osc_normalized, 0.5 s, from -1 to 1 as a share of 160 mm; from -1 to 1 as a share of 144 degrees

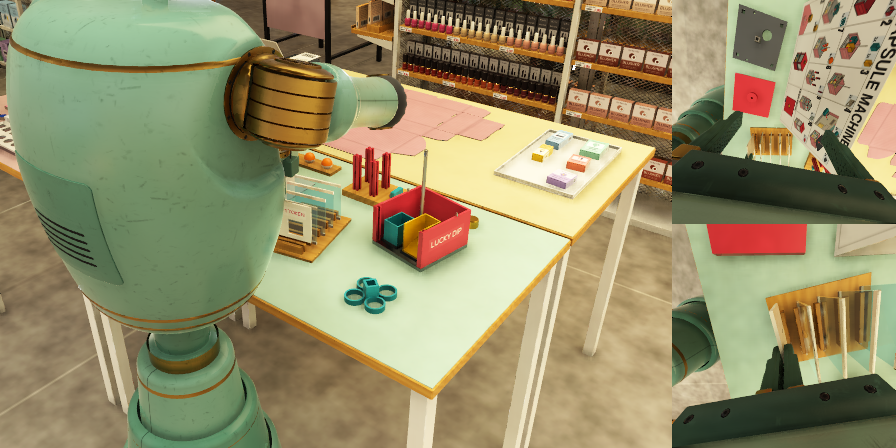R 361 96 117, 0 0 -100, 98 21 0, 3. L 437 374 341, 0 0 -100, 100 0 0, 110. Base. Camera -552 -787 831, 67 53 -52, 62 -78 0

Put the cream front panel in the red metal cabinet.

[-0.011, -0.025, 0.044, 0.000, 0.000, 0.000, 0.99, 0.000, 0.000, 0.000, 0.000, 0.000, 0.000, -1.00, 0.000, 0.000, 0.000]
